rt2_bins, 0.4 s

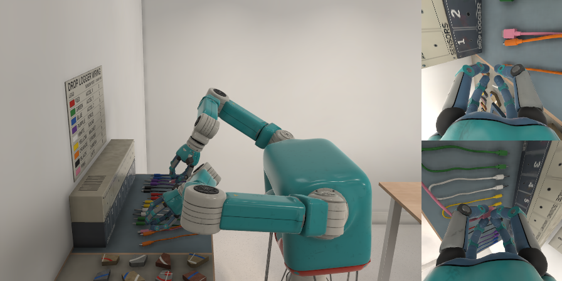R 460 -119 129, 50 0 -86, 60 -71 35, 8, tips 0 -16 122, 6 0 117, 0 5 116, -17 0 122. L 519 85 69, 76 10 -64, -35 -76 -55, 17, tips 0 15 123, 15 0 123, 0 -15 123, -15 0 123. Base. Camera 379 1142 650, -3 -96 -29, -100 3 2

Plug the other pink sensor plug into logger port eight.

0 128 128 128 128 128 128 255 128 128 128 128 128 128 128 128 128 128 128 128 133 99 111 128 129 111 221 128 128 128 128 128 128 128 128 128 128 128 128 128 128 128
